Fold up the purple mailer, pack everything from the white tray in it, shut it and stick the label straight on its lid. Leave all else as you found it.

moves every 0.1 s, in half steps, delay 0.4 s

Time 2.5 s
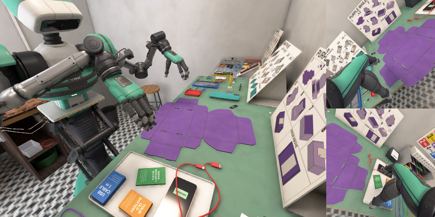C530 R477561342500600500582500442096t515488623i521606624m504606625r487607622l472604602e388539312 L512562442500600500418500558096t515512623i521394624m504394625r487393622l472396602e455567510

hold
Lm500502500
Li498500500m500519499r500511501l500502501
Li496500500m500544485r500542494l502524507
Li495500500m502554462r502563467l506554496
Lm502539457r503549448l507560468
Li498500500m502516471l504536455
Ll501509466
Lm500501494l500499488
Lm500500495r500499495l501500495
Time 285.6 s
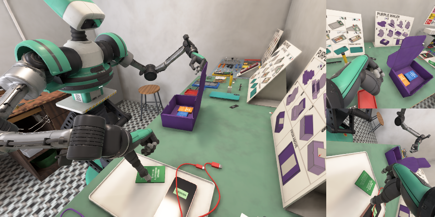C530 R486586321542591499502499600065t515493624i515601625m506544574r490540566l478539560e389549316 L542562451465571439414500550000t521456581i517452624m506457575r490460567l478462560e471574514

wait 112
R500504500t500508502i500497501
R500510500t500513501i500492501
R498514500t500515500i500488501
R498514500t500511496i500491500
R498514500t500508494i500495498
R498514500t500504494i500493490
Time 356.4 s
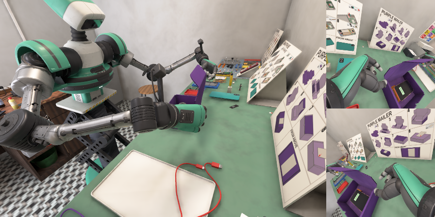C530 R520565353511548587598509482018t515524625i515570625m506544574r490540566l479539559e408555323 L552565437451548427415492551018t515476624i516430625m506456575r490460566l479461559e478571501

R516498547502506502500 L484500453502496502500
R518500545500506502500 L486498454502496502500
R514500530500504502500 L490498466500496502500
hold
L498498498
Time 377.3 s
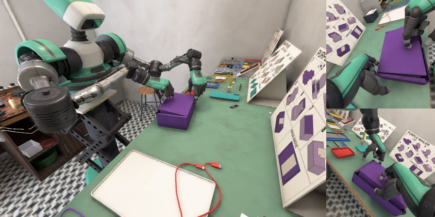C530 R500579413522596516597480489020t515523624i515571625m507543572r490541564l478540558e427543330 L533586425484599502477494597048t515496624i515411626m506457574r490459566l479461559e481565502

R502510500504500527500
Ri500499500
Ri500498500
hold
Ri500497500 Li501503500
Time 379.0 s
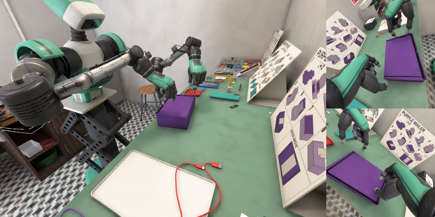C530 R501571388507599508596495474016t515526624i515570625m506544574r490540565l479539559e422534325 L533572425490600503487496599032t515481625i515411625m506457574r490459566l479461559e485560501

R510504362478518467500t500497500e428506482 L489486489497516492500t500497500i500512500
R508504364478520467500e435508487 L487488490499516490500i500503500
R512504364476520467500e450512493 L487488490499516490500t501486497i501511498m500500497r500500498l500499499
R516502367476520465500e460510495 L487486488497518490500t500500501i500503500m500500499r500501500l500500501
R514502365478518465500 L487488488497518492500t500498499i500506499l500500501
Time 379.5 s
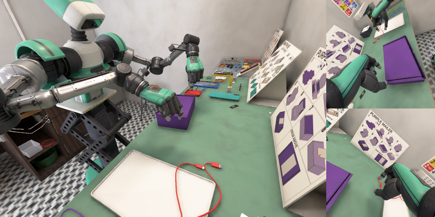C530 R506572352535593487585463463017t515525625i515570626m506543574r490540566l478539560e401535315 L530568422499600501501499600024t515478624i515422625m506457575r490459566l479461559e485559500

R514500363478518465500 L489488489497516492500t501489497i501513497m500500498r500500498l500500498
R517506359478518467500 L487488490499516492500t500503500i500500501m500500501r500500501l500499500
R522518362478518465500 L489486490499514492500r500500501l500500501
R542544379476514465500e552544517 L491490493499510494500
R557568407476508469500e581556527 L497496496499506496500
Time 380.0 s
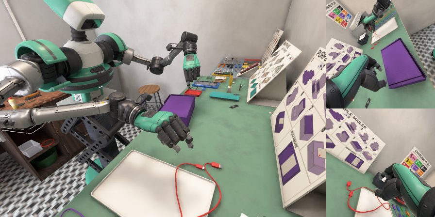C530 R510572317555575463563434460018t515524624i515570626m506544574r490540566l478539560e389537313 L527565419508600499516500599014t515472624i516432625m506457573r490460566l479461560e486559499

R545554450483504480500 L500500500
R520526485
hold
hold
hold
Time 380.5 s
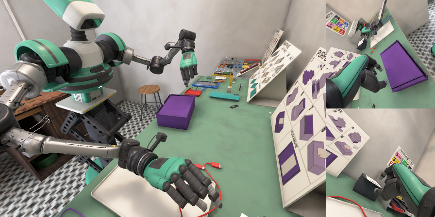C530 R519580286567549445538413469018t515524624i515570626m506544574r490540566l478539560e396546316 L526563417514599497525500597018t515476624i516431626m506457574r490460566l478461560e486558498

hold
hold
L500500498
R500498500
hold
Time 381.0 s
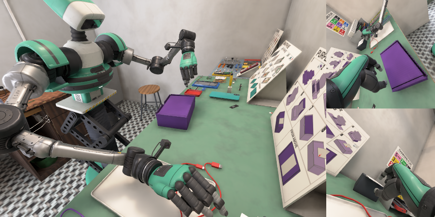C530 R521581286568547444536412470018t515524624i515570626m506544574r490540566l478539560e400549318 L526563417513599497525500597018t515476624i516431626m506457574r490460566l478461560e486558498

L500500500
hold
R500500500
R511500489
R534500472
R547500464
R543500467
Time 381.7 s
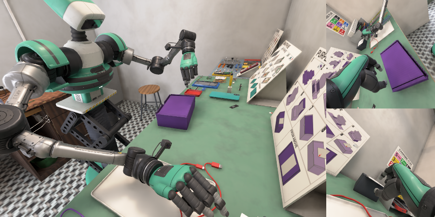C530 R521582285568547444536412470018t515524624i515570626m506544574r490540566l478539560e400549318 L526563417513599497524500597018t515476624i516431626m506457574r490460566l478461560e486558498

R525500479
R510498489
hold
hold
R500500502t500505500i500493499
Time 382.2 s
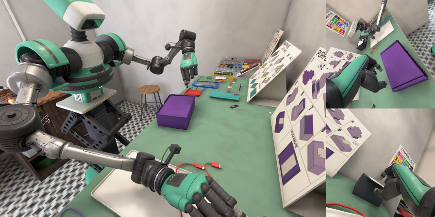C530 R528582279568547444536412470018t515524624i515570626m506544574r490540566l478539560e408551321 L526563417513599497524500597018t515476624i516431626m506457574r490460566l478461560e486558498

hold
Rt500505500i500494500
Rt500504500i500496500
Rt500504500i500496500
Rt500504500i500495500
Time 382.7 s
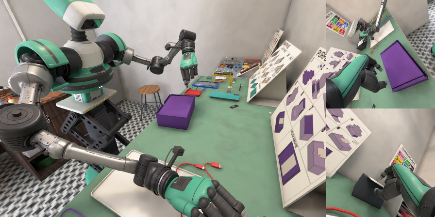C530 R530582278568547444536412470016t515525624i515569626m506544574r490540566l478539560e409551322 L526563417513599497524500597018t515476624i516431626m506457574r490460566l478461560e486558498

Rt499504500i500495500
Rt500504500i501495500
Rt500504500i501495500
Rt500504500i501495500
Rt500504500i500495500
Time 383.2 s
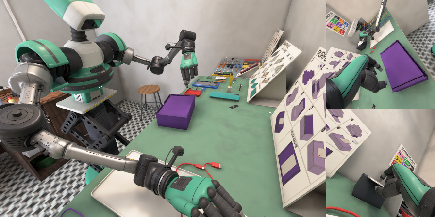C530 R530582278568547444536412470005t515532624i516560626m506544574r490540566l478539560e409551322 L526563417513599497524500597018t515476624i516431626m506457574r490460566l478461560e486558498

Rt500504500i500499499
Rt500506500i500500499
Rt500506498i501493498
Rt502514495i503485495m500500497r500500498l501500498 L500500500
Rt502521491i504478491r500500497
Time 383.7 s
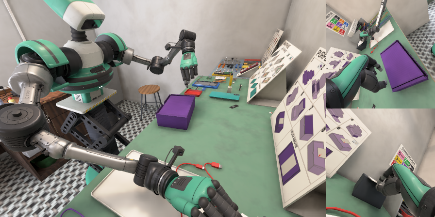C530 R530582278568547444536412470000t515537625i516554626m506544575r490540566l478539560e409551322 L526563417513599497524500597018t515476624i516431626m506457574r490460566l478461560e486558498

Rt502522490i503477489m500500497r500500497l501500497
Ri503477489m500500497r500500497
Rt502520492m500500497r500500497l501500497
Rt502519492m500500497r500500497
Ri504477490m500500497r500500497l500501498
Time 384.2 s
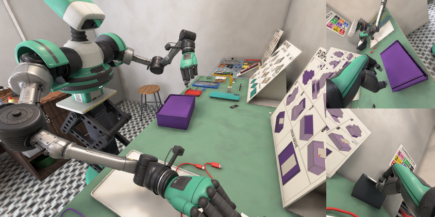C530 R530581278568546443536411470000t516540624i518552626m506544572r490540564l479539558e409551322 L526563417513599497525500597018t515476624i516431626m506457574r490460566l478461560e486558498

R500502500m500500497r500501497l500500498
R498490502500498500500
R493474505498498498500m500500497r500501498l500501498
R484454514495500493500
R476436527493500491500
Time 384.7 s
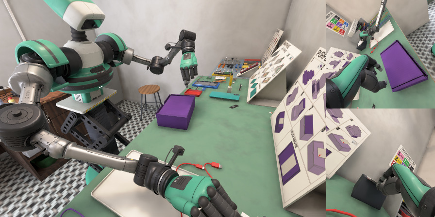C530 R530581278568546443536411470000t515541624i517552626m506544568r490540560l479539554e409551322 L526563417513599497524500597018t515476624i516431626m506457574r490460566l478461560e486558498

R465428554493496489500i504480491m500501499r500501499l500501499e457474478
R458436585493492491500e449472477
R457462613495490493500e452482483
R460488630496488497500r499502499e465496491
R463500638498486498500e476504497
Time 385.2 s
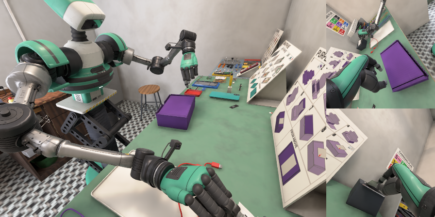C530 R527573281570542442532409473000t515541624i517550625m506544564r490541557l478541552e405549319 L526563417513599497524500597018t515476624i516431626m506457574r490460566l478461560e486558498

R463504640500484498500e482506498
R463504638500484498500e492510501
R466502637498486500500e503514504
R466498637498486500500e509516507
R463498638500484498500e515520508
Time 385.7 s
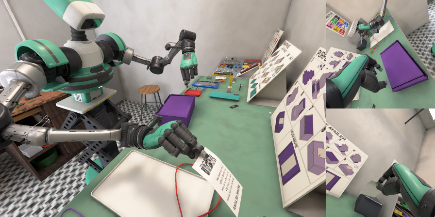C530 R517564308577537447530407479000t515540624i517550625m506545563r490543556l478542551e394545316 L526563417513599497524500597018t515476624i516431626m506457574r490460566l478461560e486558498

R461498640500484498500t504520492e522526513
R463502642498484498500e532532516
R465500641498486500500e543538524
R469500641500486498500e552542531
R475504642500486500500e563550545
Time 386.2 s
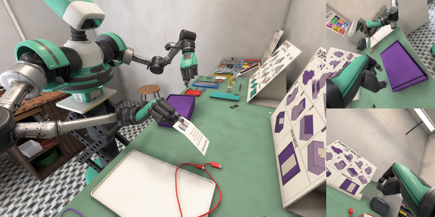C530 R508564342583536457531407483000t515540624i517550625m506545563r490543556l478542551e395548317 L526563417513599497525500597018t515476624i516431626m506457574r490460566l478461560e486558498

R485504641500488498500e573552558
R508512638e586556578
R530516625500496500500e587550588
R527514582
hold
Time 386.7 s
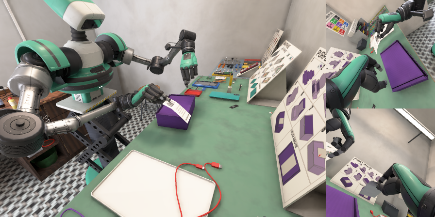C530 R500564378588534468532406488000t515540624i517550625m506545563r490543556l478542551e406558324 L526563417513599497524500597018t515476624i516431626m506457574r490460566l478461560e486558498

R502500502
hold
hold
R497502506513504496500
R494506511523508491500
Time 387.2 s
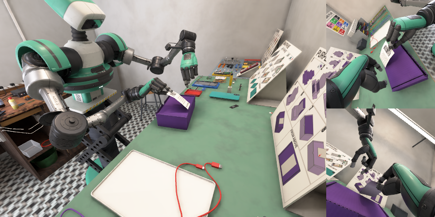C530 R503567403589534470533406489000t515540624i517550625m506545563r490543556l478542551e421568339 L526564417513599497524500597018t515476624i516431626m506457574r490460566l478461560e486558498

R492516511526508489500
R491522509519506492500
R489528507t505521491i504481491
R489530505
R490530503e496506503
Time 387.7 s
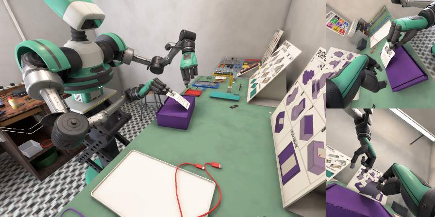C530 R503568403589534471530406481000t515540624i517550625m506545563r490543556l478542551e422570342 L526563417513599497524500597018t515476624i516431626m506457574r490460566l478461560e486558498

R492528503
R492526503
R494524503
R496516501
hold
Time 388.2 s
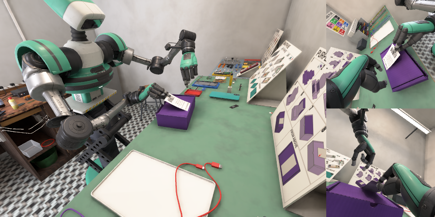C530 R501575405590534472526408472000t515541624i517550625m506545563r490543556l478542551e420575345 L526563417513599497524500597018t515476624i516431626m506457574r490460566l478461560e486558498

hold
hold
hold
hold
R498498500
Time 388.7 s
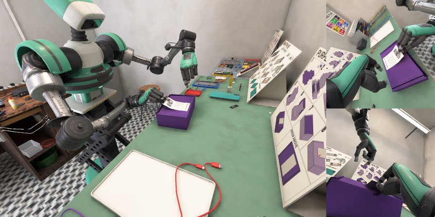C530 R499579405590534472526408472000t515541624i517550625m506545563r490543556l478542551e419576346 L526563417513599497524500597018t515476624i516431626m506457574r490460566l478461560e486558498

hold
hold
hold
hold
L485522464
L472546426
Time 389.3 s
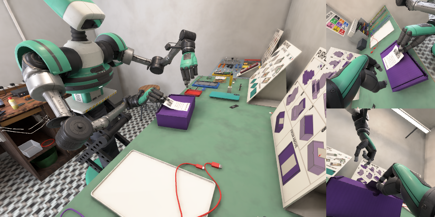C530 R499579405590534472526408472000t515541624i517550625m506545563r490543556l478542551e419576346 L526563417513599497524500597018t515476624i516431626m506457574r490460566l478461560e486558498

L462562404
L467558411500498500500
L476558438
L486554468
L493544489
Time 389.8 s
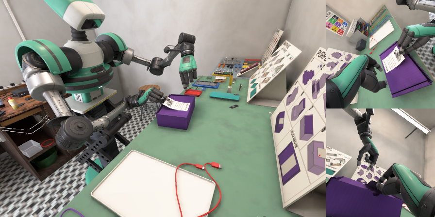C530 R499579405590534471526408472000t515541624i517550625m506545563r490543556l478542551e419576346 L523568410513599497525500597018t515476624i516431626m506457574r490460566l478461560e485560494

L499530496
Li499498500
L500520502
hold
R500498500 Li500496501
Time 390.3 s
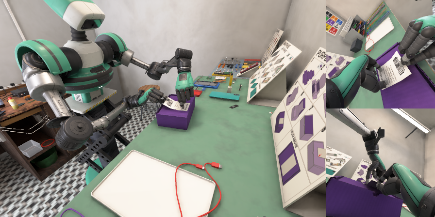C530 R499579405590534472526408472000t515541624i517550625m506545563r490543556l478542551e419576346 L518581397513599497524500597018t515476624i516432626m506457574r490460566l478461560e483565488

Lt501500501
Rt503510496i502490496 Li500496501
Rt501500500i500499500 Li500495501
Rt500499500i500501500 L502518500t501500501
Rt500498500i500501500
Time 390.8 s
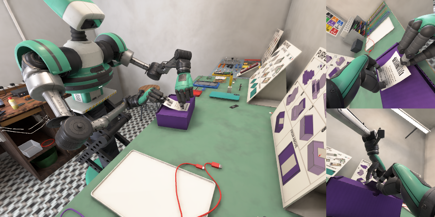C530 R499579405590534471526407472000t515541624i517550625m506545563r490543556l478542551e419576346 L518581397514599496524501597018t514477624i515432625m506457574r490460566l478461560e482566488

Rt500498500i499502500 Li500495501
Rt501499500i499506501
Rt501494500i498514500m500499504r500498504l500499503 Li500494500
Rt501492499i498515499m500499507 Lt501501500
Rt501492500i499510500m500498505r500498507l501498506
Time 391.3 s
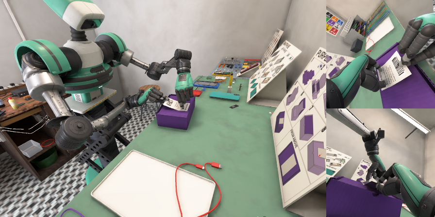C530 R499579405590534472526407472000t515538624i517550625m506545563r490543556l478542551e419576346 L518581397514599497524500597017t515475625i515431625m506457574r490460566l478461560e483565488

Ri500502500m500500505r500500504 Lt502502500i499497501
Rt501495500m500500505r500500504l500500503 Lt501500500
Rt501494501m500501503l500500502 Lt501495499i500503500m500500499r500500499l500500499
R496504503m500500502r500500502 Lt501490498i501507499m500500497r500500497l501500497
R485502506m500500501 Lt501489498i501508499m500500497
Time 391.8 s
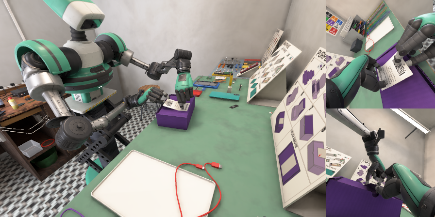C530 R499579405590534471526407472007t515532624i515563625m506543569r490541560l478540555e419576346 L518581397514599497524500597019t515476625i515429625m506457574r490460566l478461560e483565488

R470500510r500499501l501500501 Lt501492499i501507499m500500497r500500497l501499497
R455496516r500499501e477520503 Lt501499500i501504500m500500497r500500497l501500497
R444488513e458528500 Lt500504501i500498501m500500497r500500497l500500498
R440478498t500502500e444528493 L501516504t500506501m500500497r500499498l500500498
R451478489t500505500 Lt500506501i500497501l500499499
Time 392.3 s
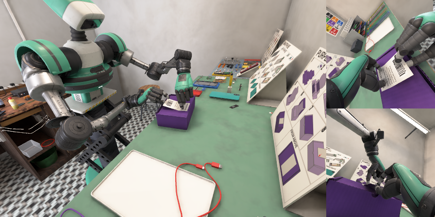C530 R498578405590534471526407472008t516530624i516562625m506543574r490541565l478539559e419576346 L518581396513599496524501597011t515469623i515432625m506457572r490460564l479461558e482566487

R475488493t500505500 Lt500506501i499497501m500500501r500499500l500499501
Lt500501501m500500502r500500502l500500502
Rt499502500 Lt500502501i499496501m500500503
Li500495501m500500503r500500502l500501502
Lr500500502
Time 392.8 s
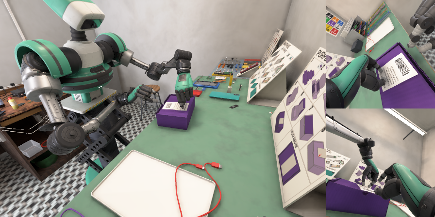C530 R485575406590534472526408472009t516528625i516562625m506543574r490540566l479539560e410581345 L518581396514599496524501597007t515468623i516436624m507457567r490460560l479460554e482566488

Lm500500502
R502502498 Ll501500501
R504502499 Lr499500501
Lm500499501
Lr500500501l500500501
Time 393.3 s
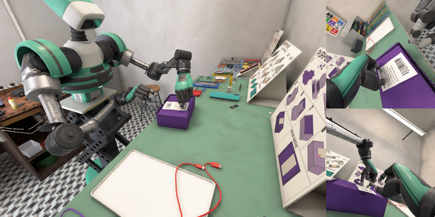C530 R484574406590534472526407472006t515532625i516562625m506543574r490540566l479539560e410581345 L518581397514599496524501597007t515467623i516435624m507457571r491460563l478461557e482566488

hold
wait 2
R493492477 L502504502
R484484453 L500494502
R480476437 L491482505t500508501
R482476441 L483472506t500506501
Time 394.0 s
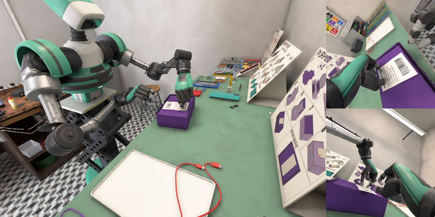C530 R485575406590534472526407472006t515532625i516562625m506543574r490540566l479539560e410581345 L518581397514599496524501597007t515467623i516435624m507456572r490460565l479461559e482566488

R487482464 L485478506t500505501i499499501m499500502r500500501l500500501
R494492487 L494490503
Lm500500501
hold
hold
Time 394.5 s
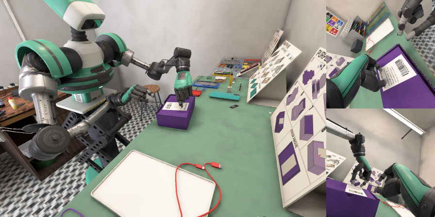C530 R482571395590534472526408472006t515532625i516562625m506543574r490540566l479539560e403576335 L517579397513599497524500597015t515474624i516431625m507456573r490460565l479461559e483565488

hold
hold
R498500502 L498498500
hold
hold
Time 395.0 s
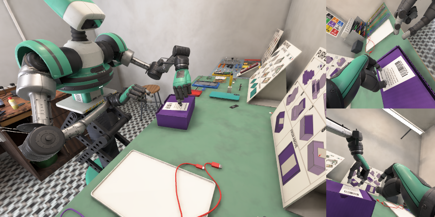C530 R481570394590534472526408472006t515532625i516562625m506543574r490540566l479539560e402575334 L516577398513599497524500597018t515476625i515430626m506456574r490460566l479461560e483565488

R498500500
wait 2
L477510507
L456520514
L462524513
L483520508
L498514502500502500500
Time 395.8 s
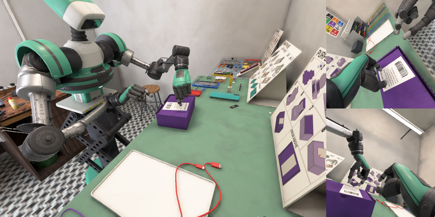C530 R480570394590534472526408472006t515532625i516562625m506543574r490540566l479539560e401575334 L516577398513599497524500597018t515476625i515430626m506456574r490460566l479461560e483565488

L502508500500504500500
hold
L504506501502504500500i500499500
L504506499502506500500
L504506499502506500500
